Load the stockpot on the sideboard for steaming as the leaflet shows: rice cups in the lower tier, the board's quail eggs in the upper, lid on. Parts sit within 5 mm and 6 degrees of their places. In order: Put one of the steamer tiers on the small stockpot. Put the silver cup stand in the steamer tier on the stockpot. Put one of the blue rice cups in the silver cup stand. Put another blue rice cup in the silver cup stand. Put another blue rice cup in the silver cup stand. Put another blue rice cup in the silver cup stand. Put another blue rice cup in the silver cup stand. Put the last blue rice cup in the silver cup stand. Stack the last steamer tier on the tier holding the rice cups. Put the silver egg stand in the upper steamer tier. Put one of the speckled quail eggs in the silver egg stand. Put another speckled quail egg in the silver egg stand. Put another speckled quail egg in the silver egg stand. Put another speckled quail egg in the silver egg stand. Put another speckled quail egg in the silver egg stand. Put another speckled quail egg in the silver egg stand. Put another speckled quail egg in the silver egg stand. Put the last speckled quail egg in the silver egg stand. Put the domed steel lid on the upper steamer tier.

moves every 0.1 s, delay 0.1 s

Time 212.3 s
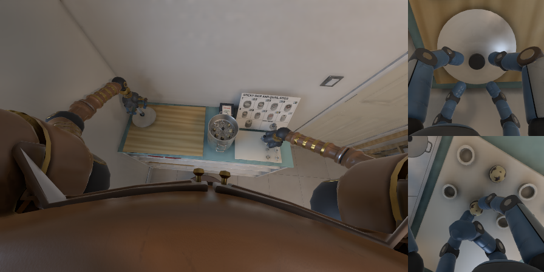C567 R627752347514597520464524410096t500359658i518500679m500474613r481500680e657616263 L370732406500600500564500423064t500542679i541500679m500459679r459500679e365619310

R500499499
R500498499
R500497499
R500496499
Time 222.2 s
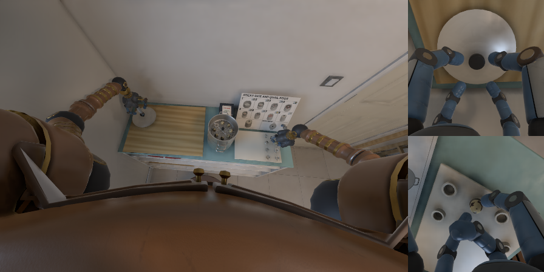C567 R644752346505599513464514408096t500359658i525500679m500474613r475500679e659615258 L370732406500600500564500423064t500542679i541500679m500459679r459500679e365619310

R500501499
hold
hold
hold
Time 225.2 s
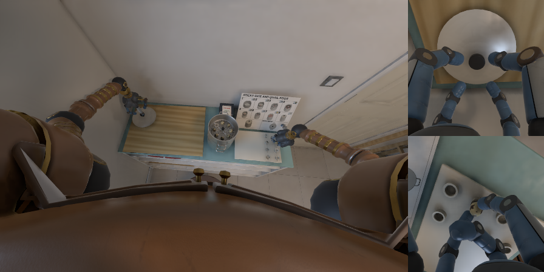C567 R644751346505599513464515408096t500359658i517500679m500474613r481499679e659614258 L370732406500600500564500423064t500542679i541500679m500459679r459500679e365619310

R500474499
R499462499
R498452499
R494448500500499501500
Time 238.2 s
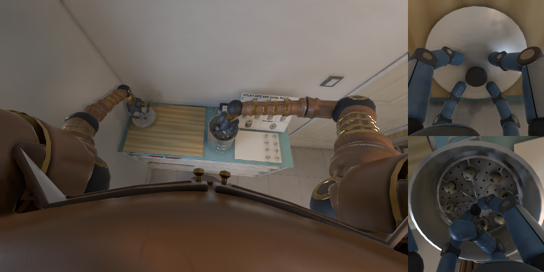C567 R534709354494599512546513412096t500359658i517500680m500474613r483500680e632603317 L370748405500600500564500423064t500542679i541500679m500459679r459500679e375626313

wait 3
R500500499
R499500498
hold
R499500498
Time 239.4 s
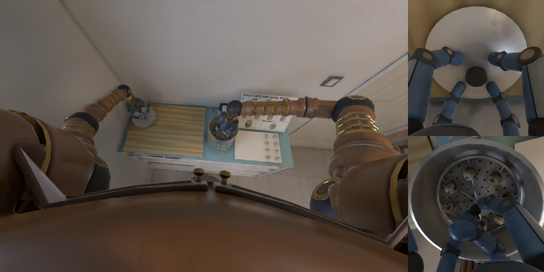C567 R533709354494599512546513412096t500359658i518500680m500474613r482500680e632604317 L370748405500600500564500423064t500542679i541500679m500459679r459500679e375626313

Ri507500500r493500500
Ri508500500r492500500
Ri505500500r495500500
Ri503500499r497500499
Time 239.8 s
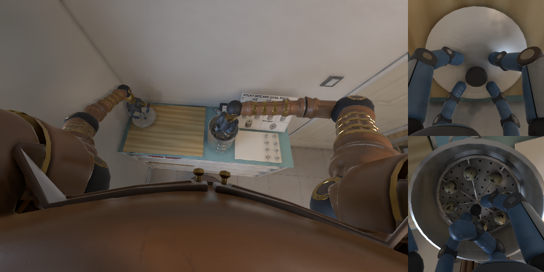C567 R533709353494599512546513412096t500359658i526500680m500474613r474500680e632604317 L370748405500600500564500423064t500542679i541500679m500459679r459500679e375626313

hold
hold
hold
R503489498
R507479496500501500500
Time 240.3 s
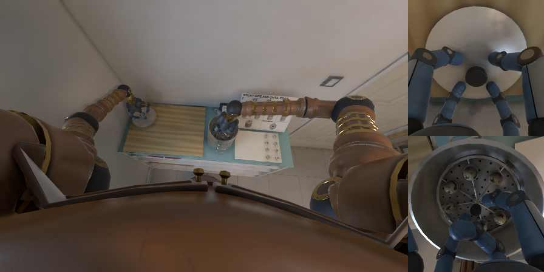C567 R533708353494599512546513412096t500359658i527500679m500474613r473500679e632604317 L370748405500600500564500423064t500542679i541500679m500459679r459500679e375626313

R518473490500503500500
R529473484500506500500e527486480
R538478481500508500500e532488471
R543486478499509500500
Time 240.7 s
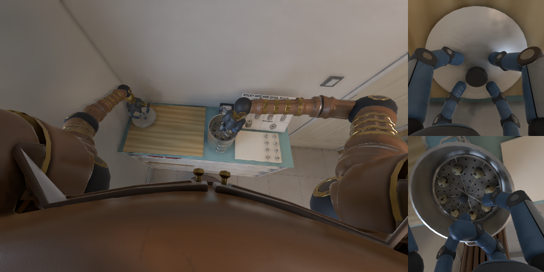C567 R545696348495599513539514409096t500359658i527500679m500474613r473500679e644596308 L370748405500600500564500423064t500542679i541500679m500459679r459500679e375626313

R545493477499510500500
R545497477499510500500
R544501477499510500500
R544504478500510499500
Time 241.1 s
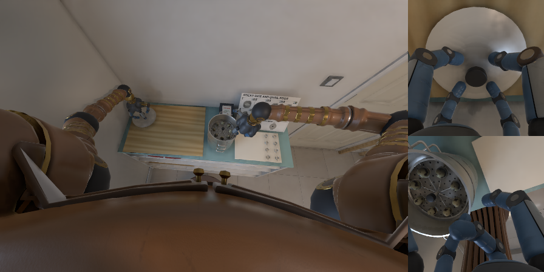C567 R564695339496599513524513404096t500359658i527500679m500474613r473500679e658592290 L369748405500600500564500423064t500542679i541500679m500459679r459500679e374626314

R543509478500509499500e521496457
R542514478499509500500e517499457
R535523481499508500500
R527530486500506500500
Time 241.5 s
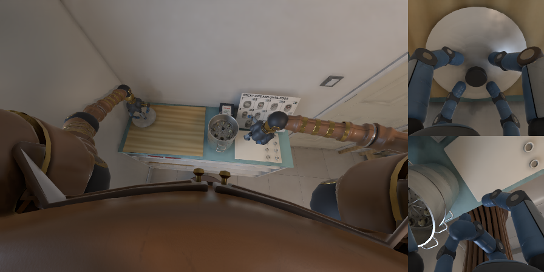C567 R580699331498599513512513402096t500359658i527500679m500474613r473500679e665591275 L369748405500600500564500423064t500542679i541500679m500459679r459500679e374626314

R515529492
R506522497
R501512499
hold
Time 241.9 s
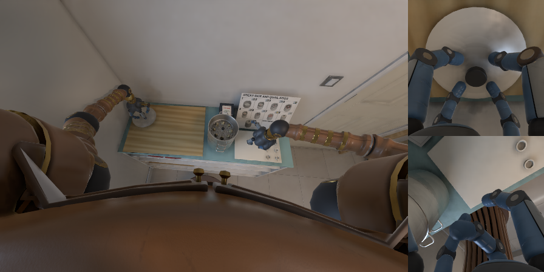C567 R586711329498599513509513401096t500359658i527500679m500474613r473500679e665595268 L369748405500600500564500423064t500542679i541500679m500459679r459500679e374626314

hold
hold
Lt500497500i497500500m500504500r503500500
Lt500494500i495500500m500506500r505500500
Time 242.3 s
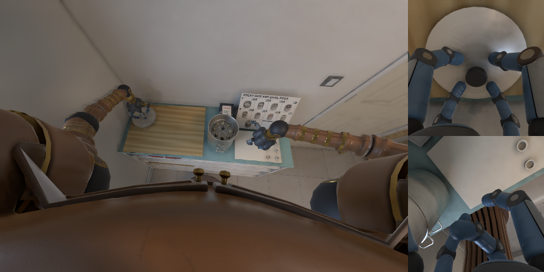C567 R586711329498599513509513401096t500359658i527500679m500474613r473500679e665595268 L369748405500600500564500423063t500541679i541500679m500459679r459500679e374626314

Li495500500
Lt500494500i495500500m500506500r505500500
Lt500494500i495500500m500506500r505500500
Lt500494500i495500500m500506500r505500500
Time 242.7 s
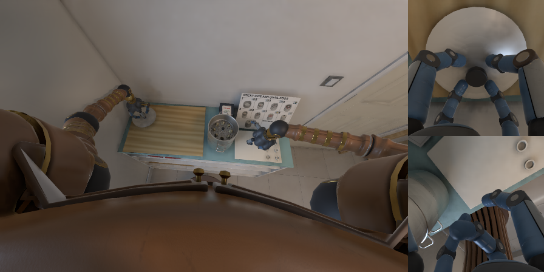C567 R586711329498599513509513401096t500359658i527500679m500474613r473500679e665595268 L369748405500600500564500423048t500534679i535500679m500466679r465500679e374626314

Lt500494500i494500500m500506500r505500500
Lt500494500i494500500m500506500r505500500
Lt500494500i494500500m500506500r505500500
Lt500494500i494500500m500506500r505500500
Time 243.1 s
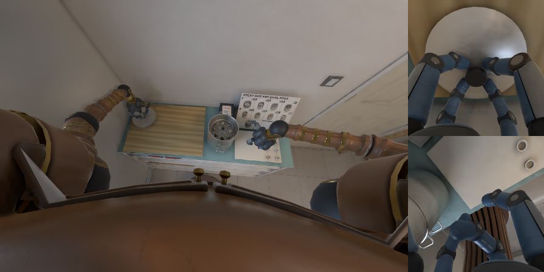C567 R586711329498599513509513401096t500359658i527500679m500474613r473500679e665595268 L369748405500600500564500423036t500527679i529500679m500472680r470500679e374626314

Lt500494500i494500500m500507500r505500500
Lt500499499i494500500m500502499r505500500
Li494500500r506500500
Lt500495498i495500498m500508497r504500498
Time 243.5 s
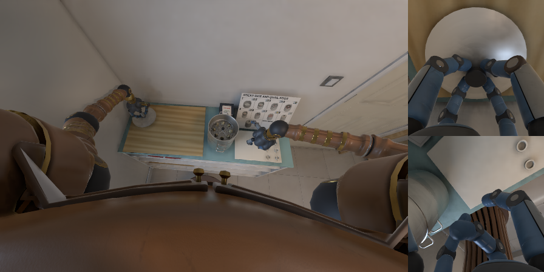C567 R586711329498599513509513401096t500359658i527500679m500474613r473500679e665595268 L369748405500600500564500423030t500525679i523500680m500475680r475500680e375626314

L500496499t500489496i490500494m500514494r509500495
L500486499t500485494i485500490m500520490r515500491e494492502
L500473499t500486493i484500490m500520489r516500491
L501458499t500488494m500519490
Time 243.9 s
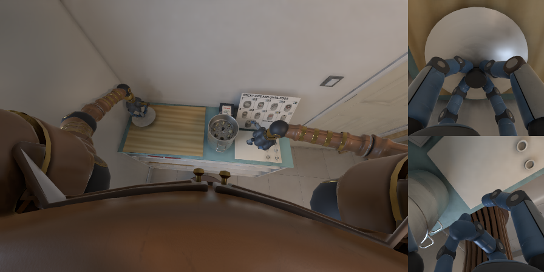C567 R586711328498599513509513401096t500359658i527500679m500474613r473500679e665595268 L369744405500600500564500423023t500521679i521500678m500478679r477500678e373624313

L502448498i486500492
L504444498e477476493
L507445497e480476497
L513446496e483477496
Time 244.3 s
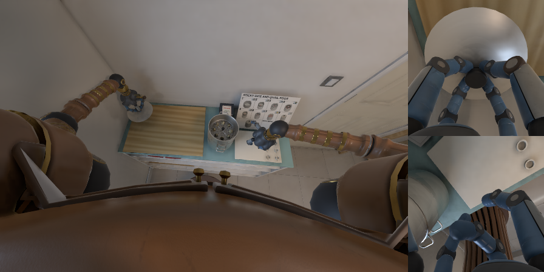C567 R586711329498599513509513401096t500359658i527500679m500474613r473500679e665595268 L371720405500600501564501423023t500521679i520500678m500478679r477500678e359613307

L519447494e485479497
L525450492e488481498
L531455489e492485501
L537461487e495488502
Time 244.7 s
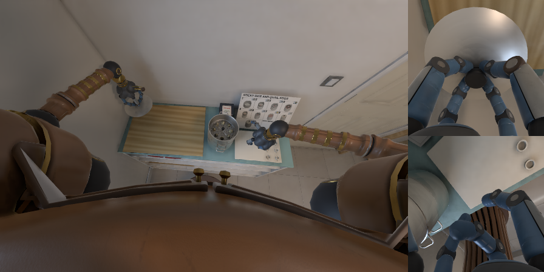C567 R586711329498599513509513401096t500359658i527500679m500474613r473500679e665595268 L381699402500600501564501423023t500521679i520500678m500478679r477500678e352605303

L543467486e498491504
L548474485e502496507
L550480484e505499509
L552487483e508503511
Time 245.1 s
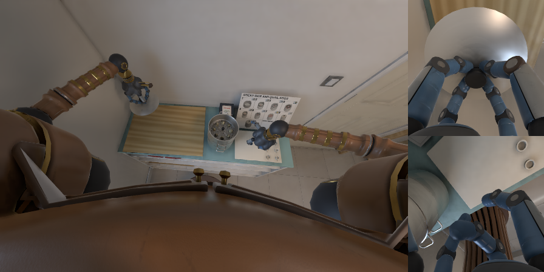C567 R586711329498599513509513401096t500359658i527500679m500474613r473500679e665595268 L398688397500600501564501423023t500521679i520500678m500478679r477500678e351603303

L553492482e511505514
L553496482e514509515
L552497482e516509517
L553498482e517509518
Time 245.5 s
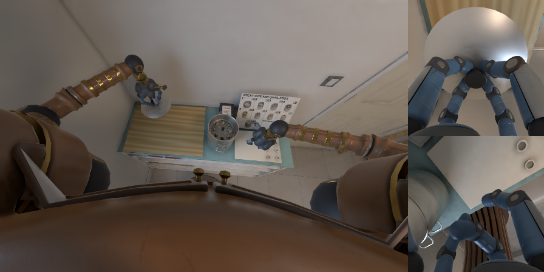C567 R586711329498599513509513401096t500359658i527500679m500474613r473500679e665595268 L421685389500600500564500423023t500521679i520500678m500479679r477500678e355605307

L552499482e519510519
L552499482e521511519
L552499482e524510521
L552498483e526510522
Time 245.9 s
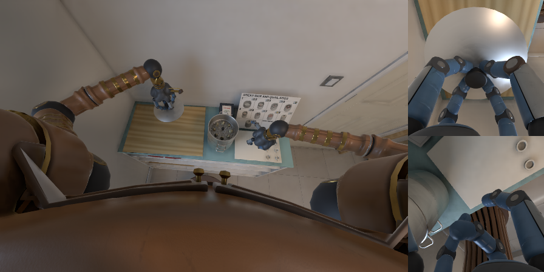C567 R586711329498599513509513401096t500359658i527500679m500474613r473500679e665595268 L443685382500600500564500423023t500521679i520500678m500479679r477500678e362609314

L552499482e529511523
L551499482e529510522
L551498482e532510522
L551498482i486501492m500517491r515501491e534510522
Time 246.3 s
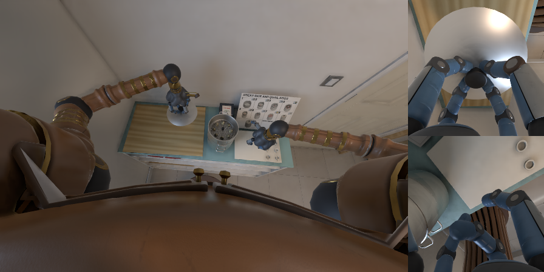C567 R585711329498599513509513401096t500359658i527500679m500474613r473500679e665595268 L469685374500600500564500423023t500521679i520500678m500479679r477500678e376615326

L551499482e537510522
L551499482500501499500e539509521
L551499482e541508520
L551499482e542506519
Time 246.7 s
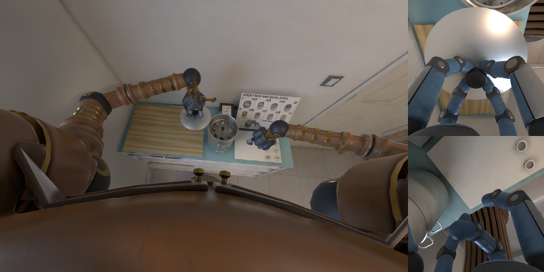C567 R585711329498599513509513401096t500359658i527500679m500474613r473500679e665595268 L492685367500600500564500423023t500521679i520500678m500479678r478500678e393618335

L551499482e544507517
L550500482e546507515
L550500482e546506513
L549501483e547504511
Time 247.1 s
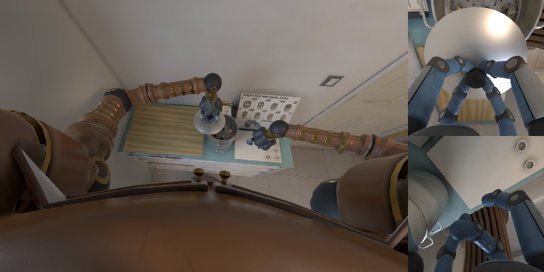C567 R585711329498599513509513401096t500359658i527500679m500474613r473500679e664595268 L515686359500600499564500423023t500521679i521500678m500479678r478500678e412621342

L547502483e546503509
L536504486e536503505
L523505491t500487493m500517492e524503502
L510503495
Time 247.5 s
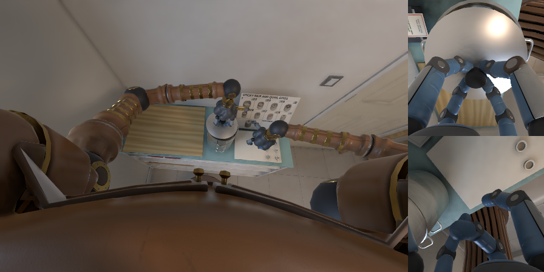C567 R585711329498599513509513401096t500359658i527500679m500474613r473500679e664595268 L531688354499600499564500423023t500521679i521500678m500479678r478500678e427623344

hold
hold
hold
hold
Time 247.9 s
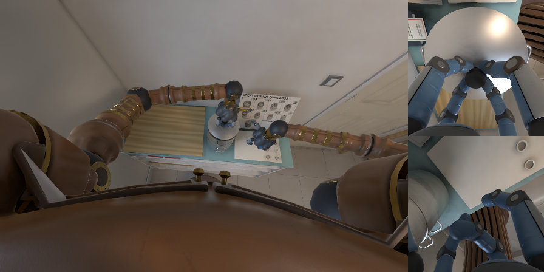C567 R585711329498599513509513401096t500359658i527500679m500474613r473500679e664595268 L532688354500600500564499423023t500521678i521500678m500479679r478500678e428623344

hold
L499499499
L498499499
hold
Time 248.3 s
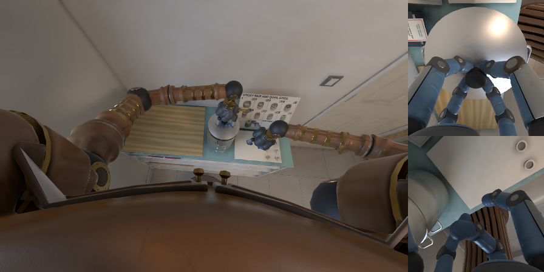C567 R585711329498599513509513401096t500359658i527500679m500474613r473500679e664595268 L532688354500600500564499423023t500521678i521500678m500479679r478500678e428623344

hold
L498499499
hold
Rt500537521i533500500m500533545r467500500 L499502499
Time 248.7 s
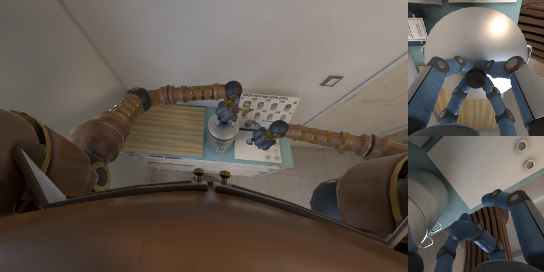C567 R585711329498599513509513401096t500359658i527500679m500474613r473500679e664595268 L532688354500600500564499423023t500521678i521500678m500479679r478500678e428623344

Rt500543521m500586566 L499507498
L499510498
Rt500521503 L499508499
Rt500515500 L499507498
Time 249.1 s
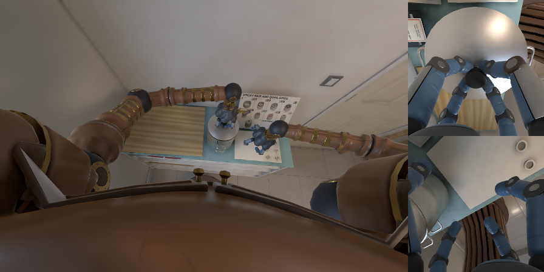C567 R585711329498599513509513401126t500400679i558500679m500546677r442500679e664595268 L532692354500600500564500423022t500521678i521500678m500479679r478500678e428624343

Rt500517500 L498506498
Rt500517500m500502500 L498504499
Rt500518500 Li485500492m500516493r515500492
Rt500514500 L499500499500500500500
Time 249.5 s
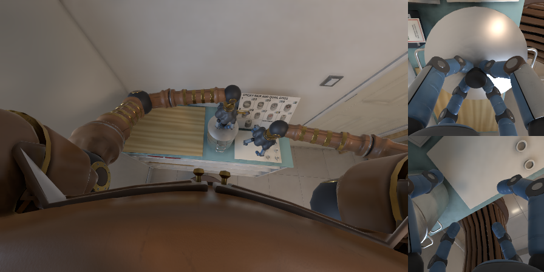C567 R585711329498599513509513401119t500421679i560500679m500560679r440500679e664595268 L532694354500600500564500423022t500521679i521501678m500479678r478501677e428626342

Rt500512500
Rt500512500
Rt500506499i489500498m500489498r511500498
Rt500501500i500499500m500501500r500499500
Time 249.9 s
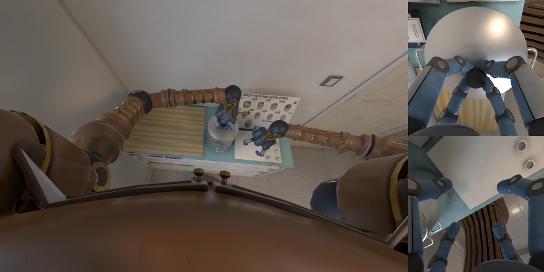C567 R585711329498599513509513401100t500438679i558500679m500558679r442500679e664595268 L532694354500600500564500423022t500521679i521500678m500479678r478500678e428626343

R498499499t500501500i499500500m500500499r500499500
R497499499t500503501i505500501m500506501r495500501
Rt500503500
hold
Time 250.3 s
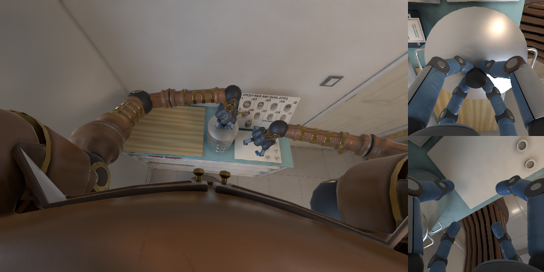C567 R585711329498599513509513401100t500439679i558500679m500559679r442500679e664596268 L532694354500600500564500423022t500521679i521500678m500479678r478500678e428626343

hold
L499499499500500500500
hold
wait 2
R499499499 Lt500489494i487500493m501513494r513500493
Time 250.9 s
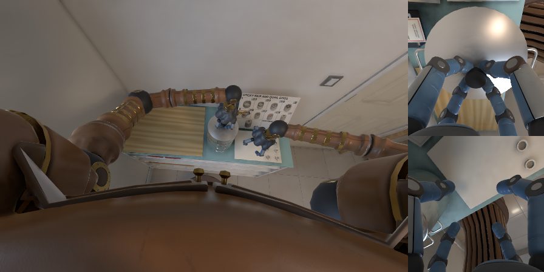C567 R585711329498599513509513401100t500440679i559500679m500560679r441500679e664596268 L532694354500600500564500423023t500521679i521500678m500479679r477500678e428626343

Lt500495498i495500497m500505498r505500497
Lt500501500i501500500m500499500r499500500
Li501500500r499500500
Lt500502500i502500500m500498500r498500500
Lt500503500i502500500m500498500r498500500
Lt500505500i505500500m500494500r496500500
Lt500512500i512500500m500487500r489500500
Lt500516500i518500500m500480500r484500501
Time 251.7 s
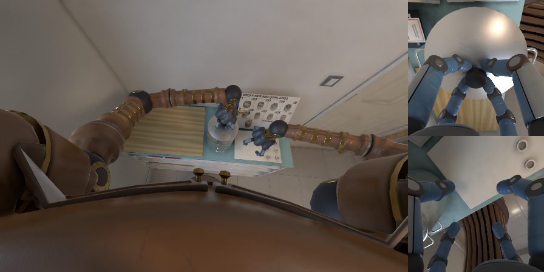C567 R585711329498599513509513401100t500440679i559500679m500560679r441500679e664596268 L532694354500600500564500423036t500528679i527500678m500473678r472500678e428626343

Lt500517500i519500500m500480500r481500500
Lt500516500i518500500m500483500r482500500
Lr489500500
hold
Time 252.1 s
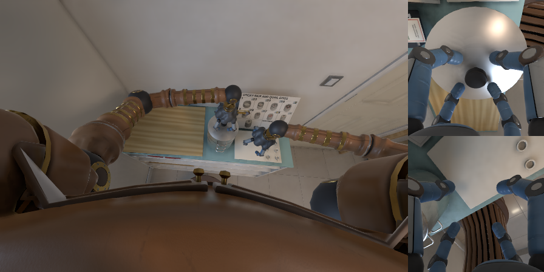C567 R585711329498599513509513401100t500440679i559500679m500560679r441500679e664596268 L532694354500600500564500423076t500548679i547500678m500452678r451500678e428626343

hold
hold
L499491499
L498480499
L493468498e496489507
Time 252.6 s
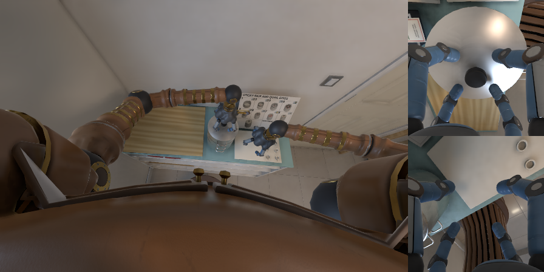C567 R585711329498599513509513401100t500440679i559500679m500560679r441500679e664596268 L532692354500600500564500423080t500550679i550500678m500450678r450500679e428624343

L486460496e490486508
L472468493e477491502
L458482489e462491498
L449493487e452483498
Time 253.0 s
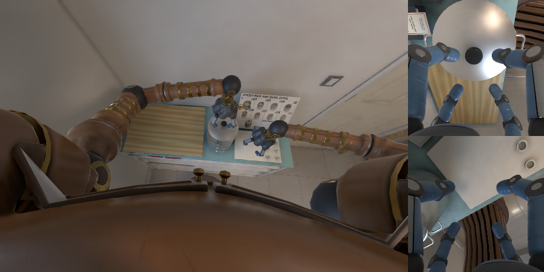C567 R584711329498599513509513401100t500440679i559500679m500560679r441500679e664596268 L526679352500600501563500423080t500550679i550500678m500450678r450500679e422621345

L446498487e450486492
L447500488e452495484
L450500488e454498480
L459500489e463498482
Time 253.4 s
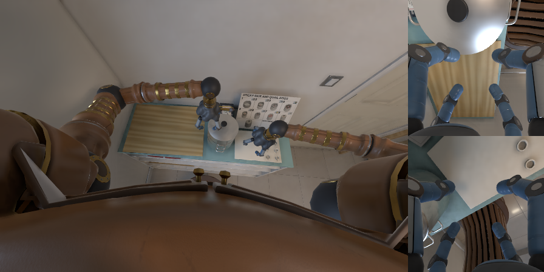C567 R585711329498599513509513401100t500440679i559500679m500560679r441500679e665596268 L502677347501600501563500423080t500550679i550500678m500450678r450500679e395616338

L470500492e474498487
L483501495e487499493
Le496498499
hold
